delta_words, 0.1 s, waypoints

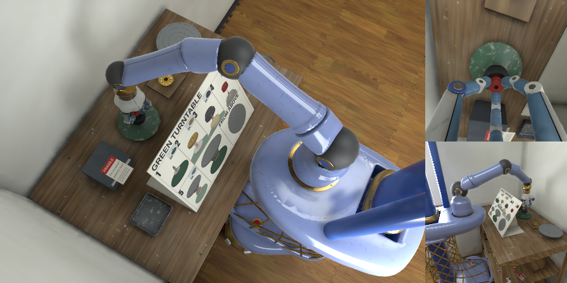R -209 1139 473, 0 100 0, 68 0 -73, 22, tips 0 -19 146, 15 10 146, -17 9 146. Base. Camera 1231, 4 95 31, 100 -4 0

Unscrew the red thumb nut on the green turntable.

R away 1 ccw 7 open 3t500497500i502501500m499501499 B500500500
